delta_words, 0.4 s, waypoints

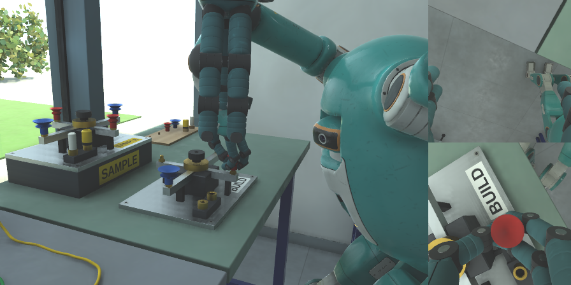R 42 248 745, 22 92 32, 67 10 -74, 0, tips 0 -4 143, 12 14 147, -12 -4 142. L 11 62 361, 0 100 0, 4 0 100, 126, tips 0 75 145, 12 -74 147, -12 -74 147. Base. Camera 1150, 1 26 96, 100 -3 0

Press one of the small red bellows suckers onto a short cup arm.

R down 3 open 1t500517491i500472485m500502502 B500500500
